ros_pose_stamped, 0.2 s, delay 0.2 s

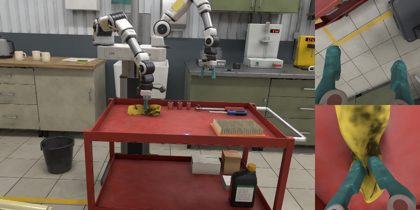R 472 115 864, 0 0 -100, 100 -2 0, 3. L 223 450 981, 7 -7 -99, -71 -71 0, 72. Camera 1720 195 1252, -96 -2 -29, -3 100 3
right_pose: {position: {x: 0.4717, y: 0.1154, z: 0.8637}, orientation: {x: 0.715, y: 0.699, z: 0.000, w: 0.001}}
right_gripper: {position: 0.0027}
left_pose: {position: {x: 0.2231, y: 0.4504, z: 0.9815}, orientation: {x: 0.922, y: -0.383, z: 0.048, w: 0.019}}
left_gripper: {position: 0.0720}

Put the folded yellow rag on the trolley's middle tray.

right_pose: {position: {x: 0.4701, y: 0.1162, z: 0.8737}, orientation: {x: 0.715, y: 0.699, z: -0.003, w: 0.002}}
right_gripper: {position: 0.0000}
left_pose: {position: {x: 0.2228, y: 0.4505, z: 0.9815}, orientation: {x: 0.922, y: -0.383, z: 0.048, w: 0.019}}
